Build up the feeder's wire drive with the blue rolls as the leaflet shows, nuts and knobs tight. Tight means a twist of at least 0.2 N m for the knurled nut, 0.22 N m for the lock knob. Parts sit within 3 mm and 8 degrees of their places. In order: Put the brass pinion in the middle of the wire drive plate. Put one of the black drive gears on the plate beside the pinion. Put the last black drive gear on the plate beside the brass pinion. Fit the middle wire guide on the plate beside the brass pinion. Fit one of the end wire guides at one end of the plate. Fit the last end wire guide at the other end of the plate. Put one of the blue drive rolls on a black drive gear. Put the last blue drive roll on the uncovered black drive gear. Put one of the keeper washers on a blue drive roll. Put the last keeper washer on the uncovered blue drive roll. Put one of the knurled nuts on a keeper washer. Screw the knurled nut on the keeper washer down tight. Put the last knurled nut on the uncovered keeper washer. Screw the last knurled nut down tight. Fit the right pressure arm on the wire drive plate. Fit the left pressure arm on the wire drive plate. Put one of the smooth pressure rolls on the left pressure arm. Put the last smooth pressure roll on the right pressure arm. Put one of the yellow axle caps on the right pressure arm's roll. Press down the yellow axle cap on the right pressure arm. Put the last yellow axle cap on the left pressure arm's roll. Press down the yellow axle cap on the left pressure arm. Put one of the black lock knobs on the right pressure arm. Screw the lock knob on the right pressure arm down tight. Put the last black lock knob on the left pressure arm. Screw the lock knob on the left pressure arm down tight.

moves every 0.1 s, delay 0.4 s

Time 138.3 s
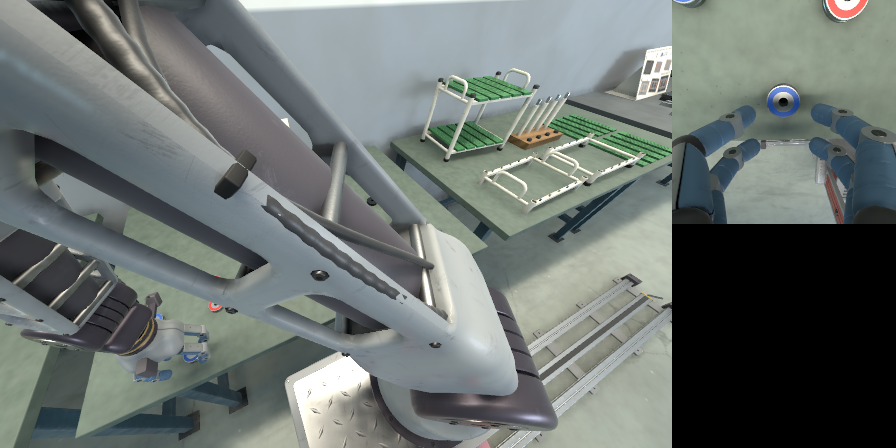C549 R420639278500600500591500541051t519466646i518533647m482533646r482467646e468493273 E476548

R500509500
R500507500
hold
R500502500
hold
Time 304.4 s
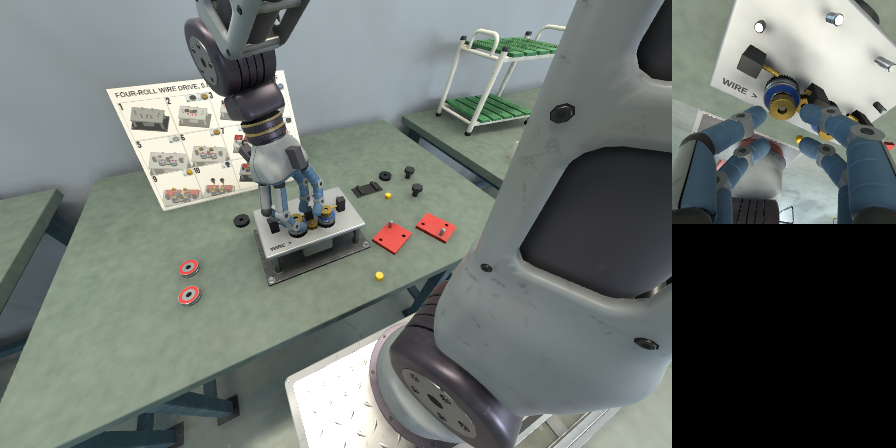C549 R484579325525596488544500590030t518476646i518523647m482523647r482477647e526469276 E476548

R496499505500437500500
R495499504501437500500
R494500503501438500500
R495500501500443500500
R495500500500448499500
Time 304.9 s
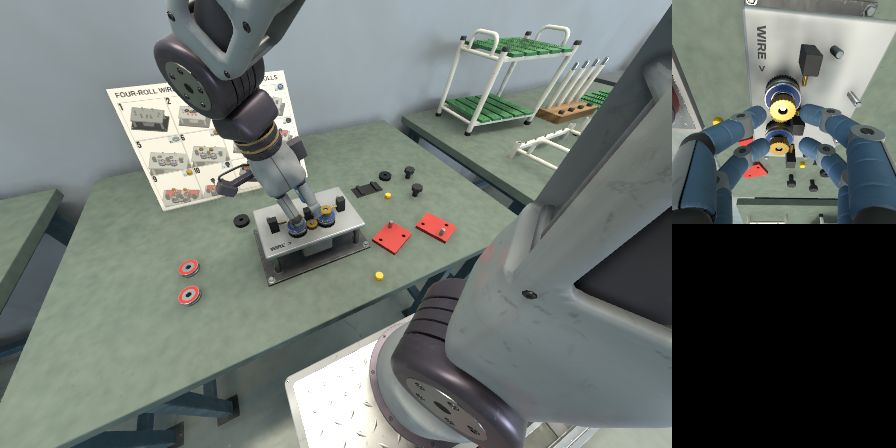C549 R484579329522596517440500580030t518476646i518523647m482523647r482477647e531468270 E476548

R496499500501452500500
R496499499501455500500
R496500499500458500500
R496500498500459499500
R498500497500459499500
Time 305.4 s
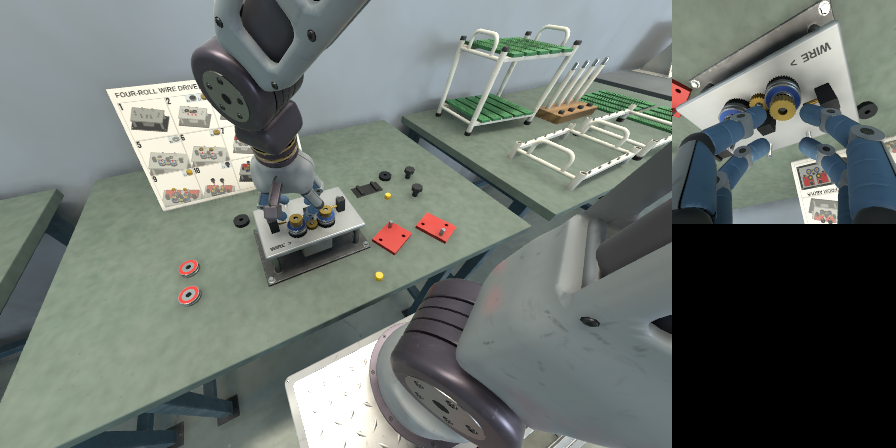C549 R480579330498596528400500493030t518476646i518523647m482523647r482477647e542468261 E476548

R498500497501459500500
R498501497500458500500
R498502496500457500500
R498503496500456499500
R499504496501458500500
